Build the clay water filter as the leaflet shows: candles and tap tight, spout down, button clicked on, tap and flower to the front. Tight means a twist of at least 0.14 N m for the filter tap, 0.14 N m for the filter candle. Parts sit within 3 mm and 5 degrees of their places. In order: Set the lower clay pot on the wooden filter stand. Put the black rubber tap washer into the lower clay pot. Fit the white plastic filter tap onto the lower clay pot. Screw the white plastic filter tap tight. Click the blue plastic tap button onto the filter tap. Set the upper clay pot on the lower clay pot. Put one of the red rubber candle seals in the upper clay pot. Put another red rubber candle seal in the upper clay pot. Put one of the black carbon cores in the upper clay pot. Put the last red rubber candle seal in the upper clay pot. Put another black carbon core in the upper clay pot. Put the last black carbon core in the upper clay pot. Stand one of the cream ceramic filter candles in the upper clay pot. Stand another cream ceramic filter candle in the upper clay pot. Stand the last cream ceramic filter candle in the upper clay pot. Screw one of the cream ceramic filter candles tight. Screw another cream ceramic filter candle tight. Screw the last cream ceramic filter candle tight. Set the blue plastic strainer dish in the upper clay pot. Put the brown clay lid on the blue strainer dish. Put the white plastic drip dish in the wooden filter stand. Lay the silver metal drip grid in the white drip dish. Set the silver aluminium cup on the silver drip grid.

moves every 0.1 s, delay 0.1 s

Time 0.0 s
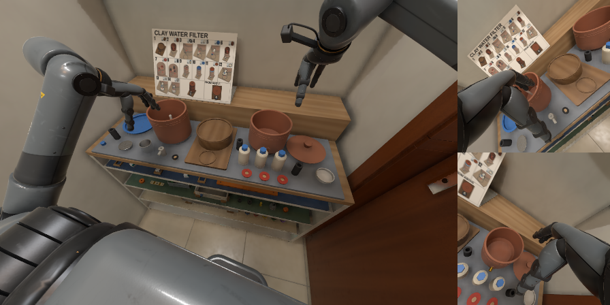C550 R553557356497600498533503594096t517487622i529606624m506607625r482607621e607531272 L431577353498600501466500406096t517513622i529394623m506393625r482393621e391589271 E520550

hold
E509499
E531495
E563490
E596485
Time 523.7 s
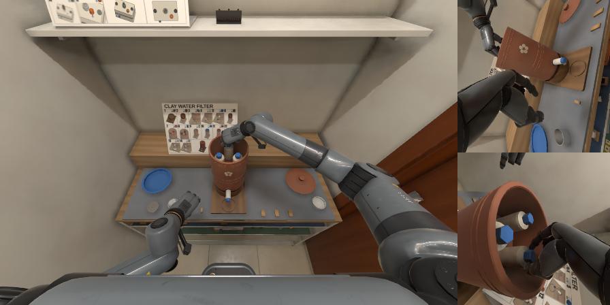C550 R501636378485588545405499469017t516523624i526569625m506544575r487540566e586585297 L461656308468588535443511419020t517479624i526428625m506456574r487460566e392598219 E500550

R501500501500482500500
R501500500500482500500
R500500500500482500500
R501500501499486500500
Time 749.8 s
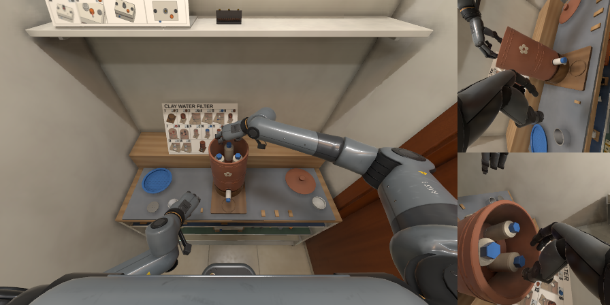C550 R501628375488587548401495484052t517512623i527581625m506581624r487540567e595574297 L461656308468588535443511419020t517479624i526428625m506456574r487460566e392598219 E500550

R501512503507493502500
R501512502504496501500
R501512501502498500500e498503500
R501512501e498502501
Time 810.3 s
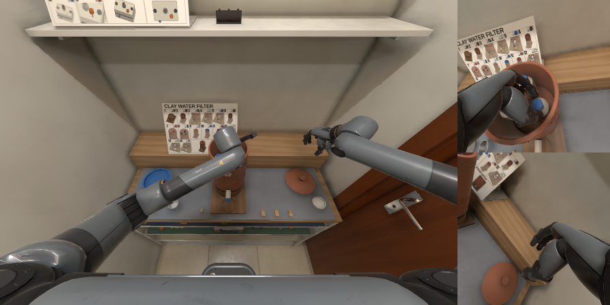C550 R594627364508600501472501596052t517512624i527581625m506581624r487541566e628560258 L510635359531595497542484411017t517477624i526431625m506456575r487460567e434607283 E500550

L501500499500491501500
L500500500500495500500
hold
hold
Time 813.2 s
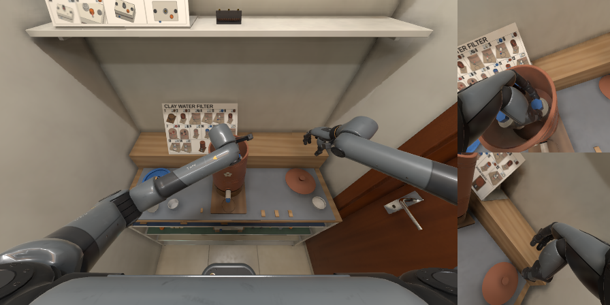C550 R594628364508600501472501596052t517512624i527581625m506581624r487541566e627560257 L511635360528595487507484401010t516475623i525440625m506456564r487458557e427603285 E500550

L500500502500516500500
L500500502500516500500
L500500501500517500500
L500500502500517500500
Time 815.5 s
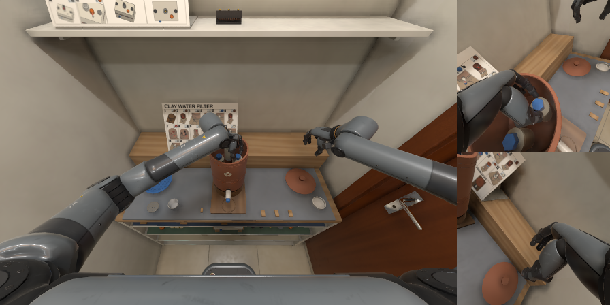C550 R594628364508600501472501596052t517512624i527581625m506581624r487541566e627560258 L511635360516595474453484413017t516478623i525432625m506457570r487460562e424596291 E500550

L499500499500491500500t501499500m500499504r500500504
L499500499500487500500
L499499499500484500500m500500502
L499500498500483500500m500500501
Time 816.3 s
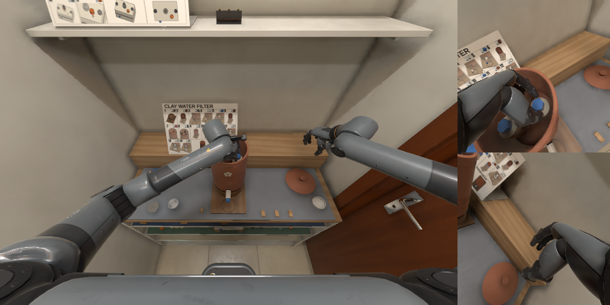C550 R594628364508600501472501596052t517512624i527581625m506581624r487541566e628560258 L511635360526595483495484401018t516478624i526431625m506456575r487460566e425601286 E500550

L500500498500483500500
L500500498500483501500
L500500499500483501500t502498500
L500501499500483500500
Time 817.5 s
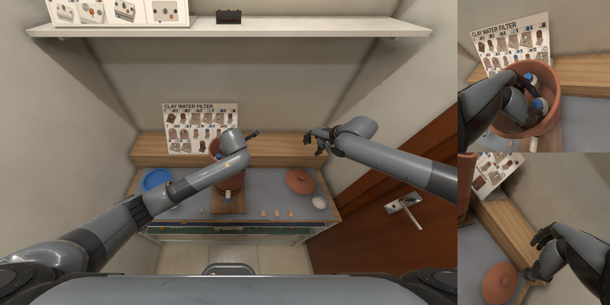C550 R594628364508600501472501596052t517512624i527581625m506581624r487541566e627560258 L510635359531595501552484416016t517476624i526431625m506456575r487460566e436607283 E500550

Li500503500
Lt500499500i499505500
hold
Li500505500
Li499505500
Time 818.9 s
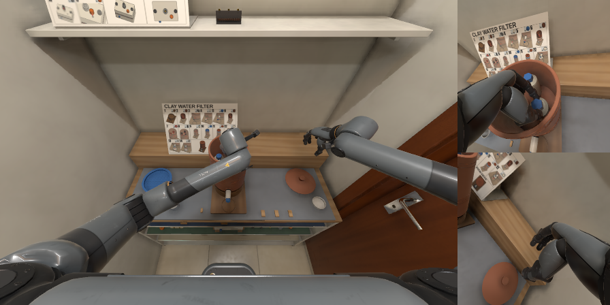C550 R594628364508600501472501596052t517512624i527581625m506581624r487541566e627560258 L510635359531595501552484416010t516474624i525440625m506456570r487460562e436607283 E500550

L499500501500509500500
L499500502500513500500m500500497r500499497
L499500502500516500500
L499500502500517500500
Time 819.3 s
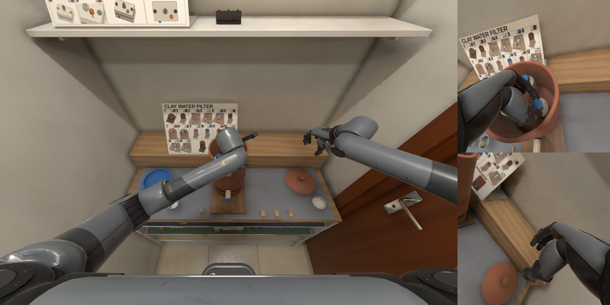C550 R594628364508600501472501596052t517512624i527581625m506581624r487541566e627560258 L510635360530595495536484408010t516474624i525440625m506456567r487459558e432606284 E500550

L499500502500517500500m500500497r500499498
L499500502500517500500
L499500502500517500500
L499500502500517499500
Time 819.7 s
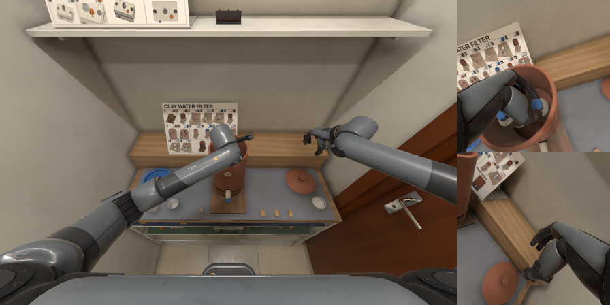C550 R594628364508600501472501596052t517512624i527581625m506581624r487541566e627560258 L511635360528595488511484402010t516474624i525440625m506456564r487458556e428604285 E500550

L500500502500517499500e490491506
L500500502500517500500
L499500502500517500500
L499500502500517500500
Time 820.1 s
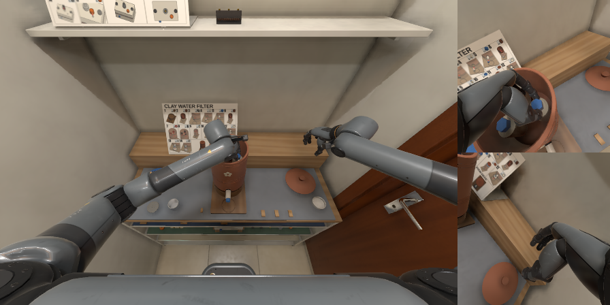C550 R594628364508600501472501596052t517512624i527581625m506581624r487541566e627560258 L511635360524595481485484402010t516474624i525440625m506456564r487458556e424600287 E500550

L500500502500517500500
L500500502500517500500
L499500502500516500500
L499500502500513500500
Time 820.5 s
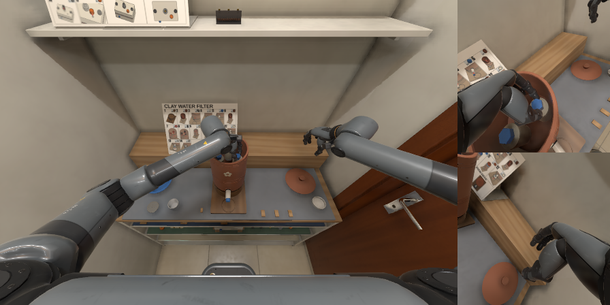C550 R594628364508600501472501596052t517512624i527581625m506581624r487541566e627560258 L511635360518595476461485409010t516474624i525440625m506456564r487458556e423597290 E500550

L499500502500510500500
hold
hold
hold
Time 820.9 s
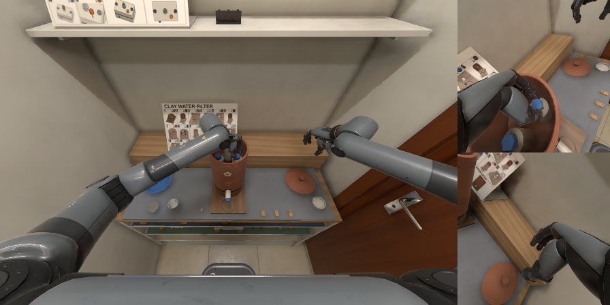C550 R594628364508600501472501596052t517512624i527581625m506581624r487541566e627560258 L511635360516595475453485413010t516475624i525439625m506456564r487458556e423595291 E500550

Lt501492499i499507498
Lt499500500i500501500
Lt500501500i500499500
L499500501t500501500i500498500
Lt500502500i500498500
Lt500502500i500497500
Lt501504500i501494500m500500504r500501504
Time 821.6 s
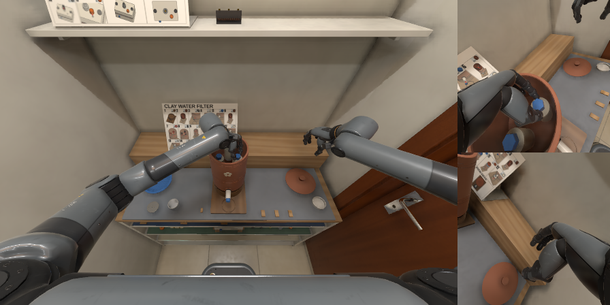C550 R594628364508600501472501596052t517512624i527581625m506581624r487541566e628560257 L511635360516595474453485413014t516477624i525437625m506456564r487458556e423595291 E500550

Lt501502500m500500506r500501505
Lt501499500m500499507r500500506
Li500498500m500500506r500501506
L499500500500498500500m500500505r500501505
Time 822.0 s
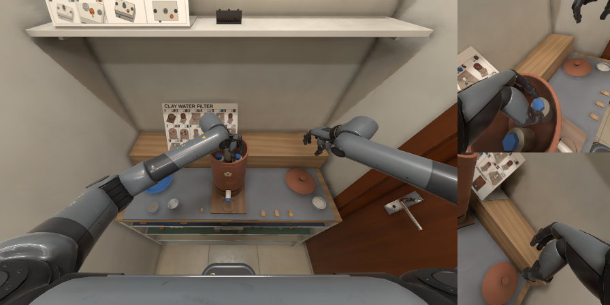C550 R594628364508600501472501596052t517512624i527581625m506581624r487541566e627560258 L511635360516595474453485413018t517478624i525431625m506456570r487459562e423595291 E500550

L499500499500494500500t500499500
L499500499500490500500m500500502r500500502
L499500499500486500500
L499500499500483500500
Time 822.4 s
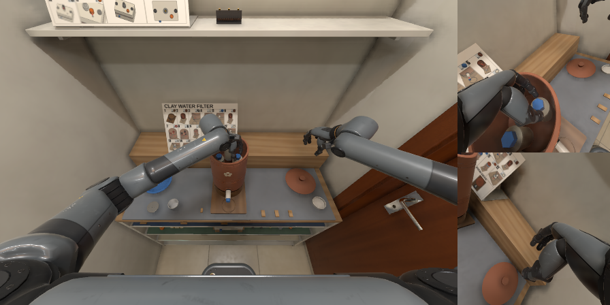C550 R594628364508600501472501596052t517512624i527581625m506581624r487541566e628560257 L511635360519595476463485408017t517477624i526431625m506456574r487460566e423597289 E500550

L499500498500483500500
L499500498500483500500
L500500499500483500500t500499500
L500500499500484500500e505505497
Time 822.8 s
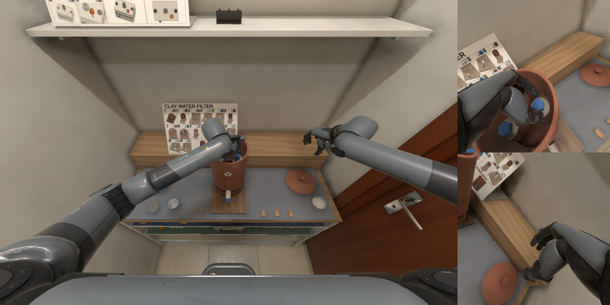C550 R594628364508600501472501596052t517512624i527581625m506581624r487541566e628560258 L511635360525595482489484402017t516477624i526431625m506456574r487460567e425601286 E500550

L500500498500484500500t501498499e505504498
L500500498500483501500
L500500498500483501500t502498499
L501500499500483500500
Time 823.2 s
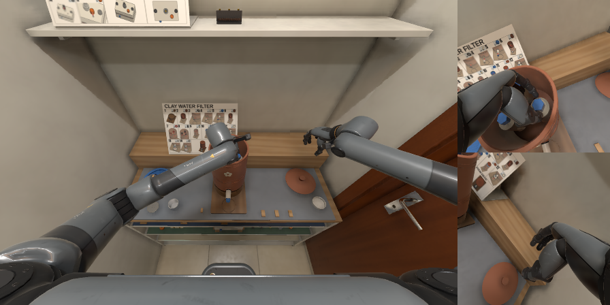C550 R594628364508600501472501596052t517512624i527581625m506581624r487541566e628560258 L510635360528595489514484402017t516477623i526431625m506456575r487460567e428604285 E500550

L501500499500483500500t502498500
L499501499500483500500
L499501499500484500500t501498500
L500501499499486501500
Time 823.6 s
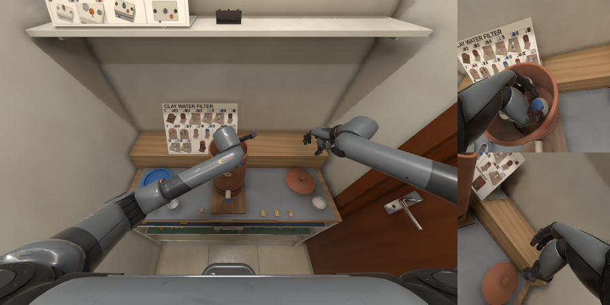C550 R594628364508600501472501596052t517512624i527581625m506581624r487541566e627560258 L510635360531595497539484409017t517477623i526431625m506456575r487460567e433606283 E500550

L500500499499489501500
L500500500500493500500t500498500
hold
L500500500500499500500
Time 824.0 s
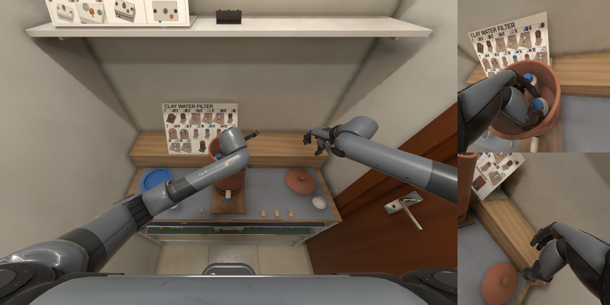C550 R594628364508600501472501596052t517512624i527581625m506581624r487541566e627560258 L510635360531595501552484416017t517477623i526431625m506456575r487460567e436607283 E500550

Lt500499500i500504500
Lt500501500i500506500
hold
Li500506500
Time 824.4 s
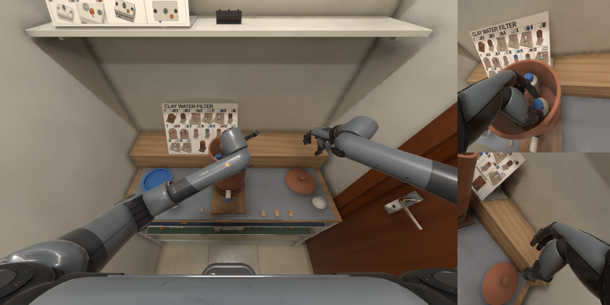C550 R594628364508600501472501596052t517512624i527581625m506581624r487541566e628560258 L510635360531595501552484416015t517477624i525435625m506456575r487460567e436607283 E500550

Li500506500
Li500506500
Lt500499500i500503499
Lt500494499i499506498r500500499
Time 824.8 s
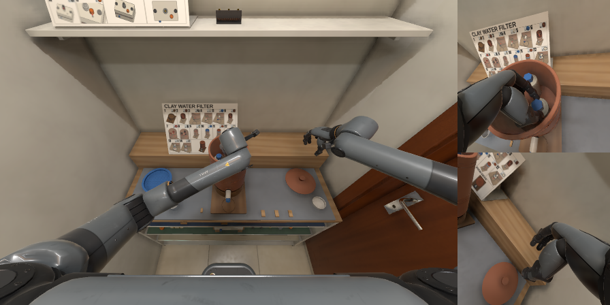C550 R594628364508600501472501596052t517512624i527581625m506581624r487541566e628560257 L510635360531595501552484416013t517478624i525440625m506456575r487460567e436607283 E500550

Lt501489498i499510496m500500497r500500497
Lt501486497i499513495
Lt501489498i499511496m500500497r500500497
Lt501494499i500506498m500500497r500500497
L500499500500501500500m500500497r500500497
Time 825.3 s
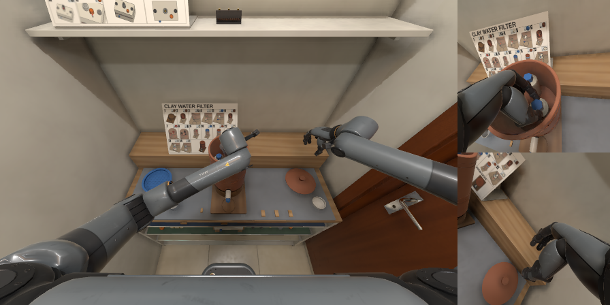C550 R594628364508600501472501596052t517512624i527581625m506581624r487541566e627560257 L510635360531595501552484416011t516476623i525441625m506456571r487460563e436607283 E500550

L500500500500504500500m500500497r500500497
L500500501500509500500m500500497r500500497
L500499501500513500500e487495503
L499500501500516500500m500500497r500499498
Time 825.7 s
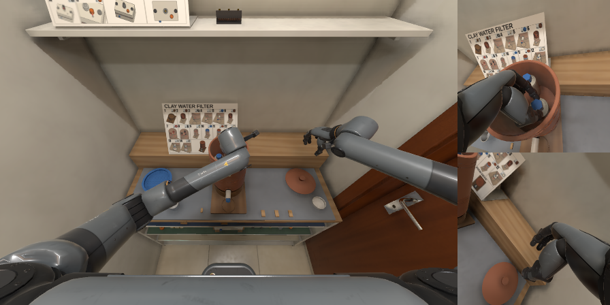C550 R594628364508600501472501596052t517512624i527581625m506581624r487541566e627560258 L510635360530595498544484412012t517476623i525440625m506456567r487460559e433606284 E500550

L500500501500517500500
L500499501500517500500i500507498r500498499
L499499501500517499500m500499499
L500499501500516499500
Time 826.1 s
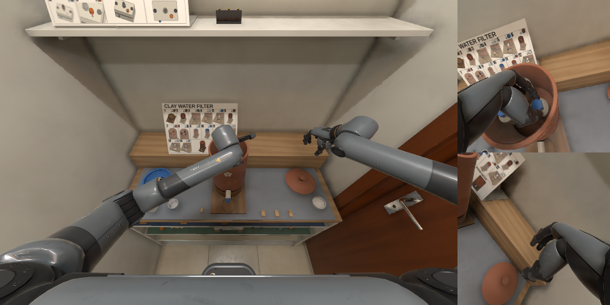C550 R594627364508600501472501596052t517512624i527581625m506581624r487541566e627560257 L511635360529595490520484403012t517476623i525440625m506456565r487458558e428604285 E500550

L500499501500516500500t500492499i499509497
L500500501500517500500t501490498i499510496m500500499r500500499
L500500502500517500500t501492499i499509497
L500499501500517500500t501491498i499510496
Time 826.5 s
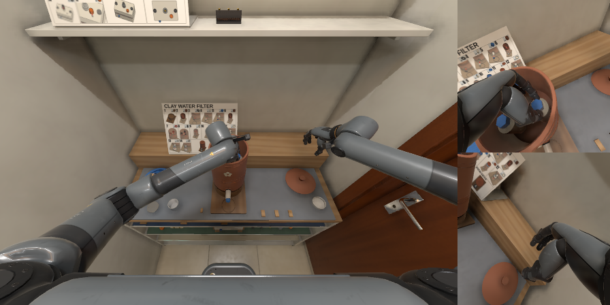C550 R594627364508600501472501596052t517512624i527581625m506581624r487541566e627560257 L511635360525595483495484401012t517476624i525441625m506455564r486457557e425601287 E500550

L500499501500517500500t501489497i499511496e493489507
L500500502500517499500t501487497i499513495
L500499501500517499500t501486497i499514495
L499499501500516500500
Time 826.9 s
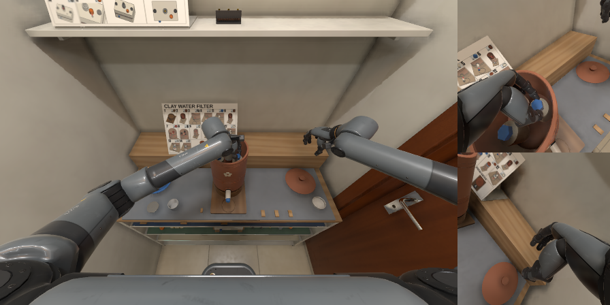C550 R594628364508600501472501596052t517512624i527581625m506581624r487541566e627560257 L511635360521595477469484406011t517476623i525441625m506455564r486457557e423597289 E500550

L499499501500513500500
L499499501500509500500
L499499501500505500500
hold
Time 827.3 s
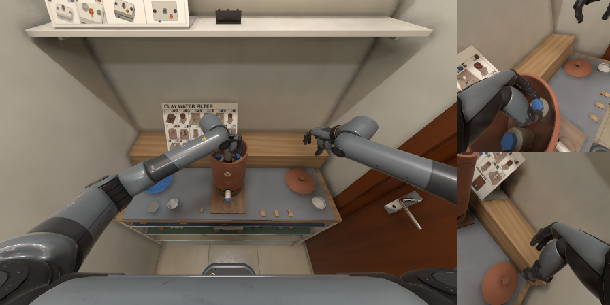C550 R594628364508600501472501596052t517512624i527581625m506581624r487541566e627560257 L511635360516595474453484413011t517475623i525441625m506455564r486457557e423595291 E500550

hold
Lt501490498i499511496
Lt501497499i500504499
Lt500501500i500499500
Lt500501500i500499500
Lt500502500i500498500
Lt500502500i500498500
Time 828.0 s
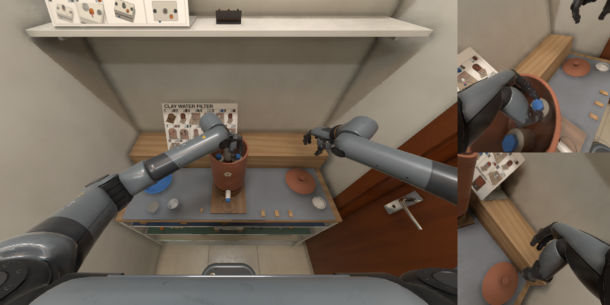C550 R594628364508600501472501596052t517512624i527581625m506581624r487541566e627560258 L511635360516595474452485413014t517477624i525439625m506455564r486457557e423595291 E500550

Lt500504500i501494500m500500502r500501502
Lt500502500i501493500m500501505r500501505
Lt500499500m500500506r500501505
Lt500497500m500500506r500501506
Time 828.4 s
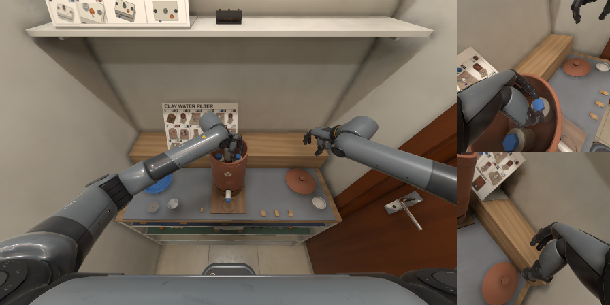C550 R594628364508600501472501596052t517512624i527581625m506581624r487541566e627560258 L511635360516595474452484413019t517480623i525432625m506456567r487459560e423595291 E500550

L500500500500499500500t500497500m500500506r500501505
L500500500500495500500r500501504
L499500499500491500500m500500503
L499500498500488500500t500499500r500500501
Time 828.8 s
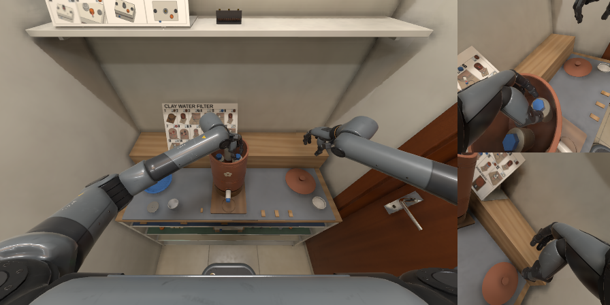C550 R594628364508600501472501596052t517512624i527581625m506581624r487541566e628560257 L511635360517595475457484411018t517478624i526431625m506456574r487460566e423596290 E500550

L499500498500485500500m500500501
L499500498500483500500
L499500498500483500500
L499500499500483500500
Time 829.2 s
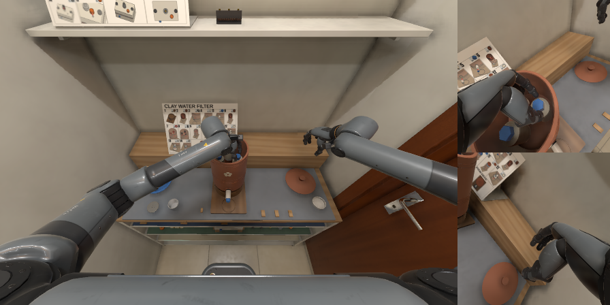C550 R594628364508600501472501596052t517512624i527581625m506581624r487541566e628560258 L511635360523595480479484403017t516477624i526431625m506456575r487460566e424599288 E500550

L499500499500483500500
L500500498500483500500t501499500
L500500498500484500500t501498500e506505498
L501501499500484501500e507504499
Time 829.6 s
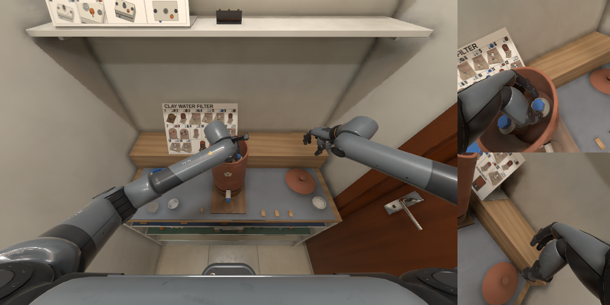C550 R594628364508600501472501596052t517512624i527581625m506581624r487541566e628560258 L510635360528595486505484401018t516478624i526431625m506456575r487460566e426602285 E500550

L501501499500483501500t502498500
L500500499500483500500
L500500499500483500500
L499500499500483500500t501498500
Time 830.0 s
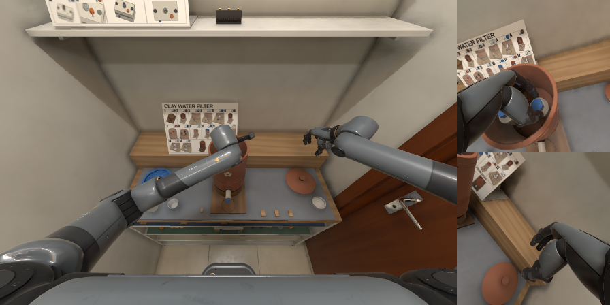C550 R594627364508600501472501596052t517512624i527581625m506581624r487541566e627560258 L510635360530595494530484406017t517477624i526431625m506456575r487460566e431605284 E500550

L500500499500484500500
L500501499500487501500
L500501499500491501500
L500500500499495500500
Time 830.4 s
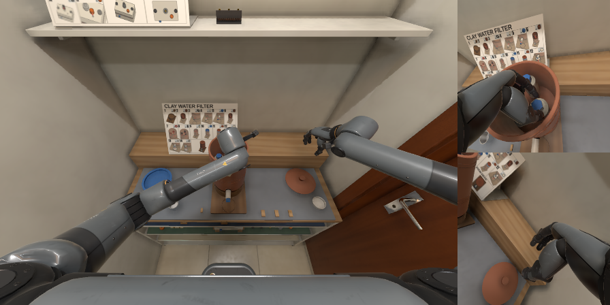C550 R594627364508600501472501596052t517512624i527581625m506581624r487541566e628560258 L510635360531595501550485415017t517477624i526431625m506456575r487460566e436607284 E500550

hold
L500500500500500500500t500498499
Li500504500
Lt499499500i499506500
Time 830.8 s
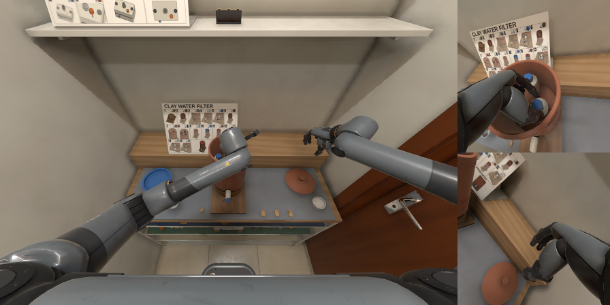C550 R594627364508600501472501596052t517512624i527581625m506581624r487541566e628560258 L510635360531595501552484416016t517476624i526431625m506456575r487460566e436607284 E500550

Lt499500500i499506500
Li500507499
Li499507500
hold
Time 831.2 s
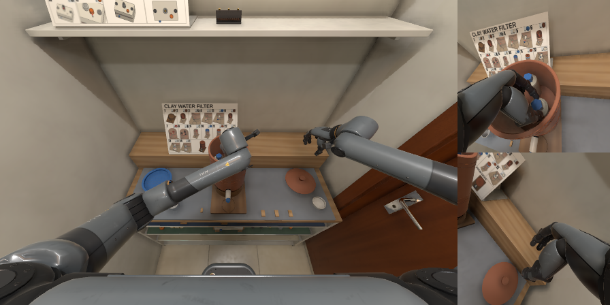C550 R594628364508600501472501596052t517512624i527581625m506581624r487541566e627560258 L510635360531595501552484416013t516477624i525438625m506456575r487460566e436607284 E500550

L499500500t501496500i500503499
Lt501489498i499507496m500500498r500500498
Lt501484496i499512494m500500497r500500497
Lt501484496
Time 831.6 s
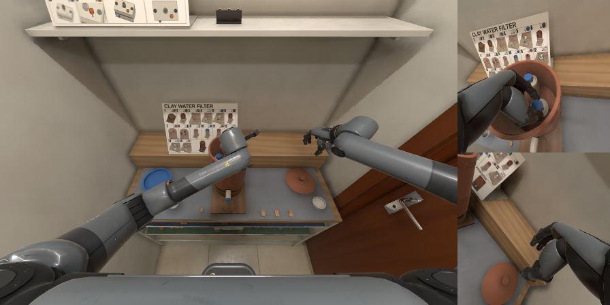C550 R594628364508600501472501596052t517512624i527581625m506581624r487541566e627560257 L510635360531595501552484416011t517476624i525440625m506456574r487460565e436607284 E500550

Lt501487497i499511496m500500497r500500497
Lt502492499i500507498m500500497r500500497
L499500500500501500500t502494499i500506498m500500497
L499500501500504500500m500500497r500500497
